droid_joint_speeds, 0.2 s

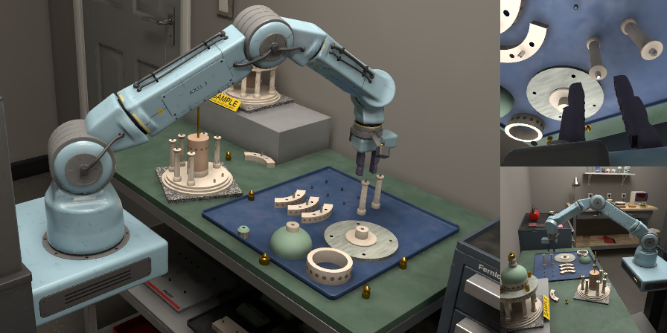R joints 23 53 12 70 -30 68 -103, 671 -185 122, 0 0 -100, 97 -26 0, 28. Torso joints 530. Camera -429 -1001 729, 61 67 -42, 75 -66 5

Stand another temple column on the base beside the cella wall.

[0.00, 0.10, 0.00, 0.00, 0.02, -0.12, 0.05, 0.61, 0.000]
